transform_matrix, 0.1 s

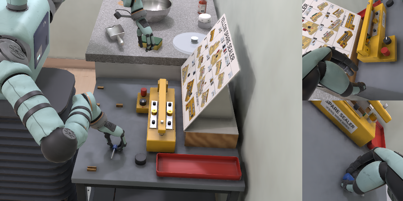R 365 -175 814, 0 0 -100, 99 -15 0, 14, tips 13 26 105, 17 52 105, 4 53 106. L 444 234 988, 0 0 -100, -71 71 0, 25, tips 13 -20 104, 18 -58 105, 4 -58 105. Base. Camera 491 -1170 1769, -1 80 -60, 100 4 4
right matrix: 0.149 0.989 -0.003 0.365 0.989 -0.149 0.005 -0.175 0.004 -0.004 -1.000 0.814; gripper: 0.014; thumb: 0.013 0.026 0.105; index: 0.017 0.052 0.105; middle: 0.004 0.053 0.106
left matrix: -0.708 -0.706 -0.001 0.444 -0.706 0.708 0.002 0.234 -0.001 0.002 -1.000 0.988; gripper: 0.025; thumb: 0.013 -0.020 0.104; index: 0.018 -0.058 0.105; middle: 0.004 -0.058 0.105
base: 0.000 0.000 0.000

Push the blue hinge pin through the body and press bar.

right matrix: 0.148 0.989 -0.005 0.365 0.989 -0.148 0.005 -0.175 0.004 -0.005 -1.000 0.814; gripper: 0.000; thumb: 0.013 0.025 0.105; index: 0.017 0.047 0.105; middle: 0.004 0.050 0.106
left matrix: -0.708 -0.706 -0.001 0.444 -0.706 0.708 0.001 0.234 -0.001 0.001 -1.000 0.988
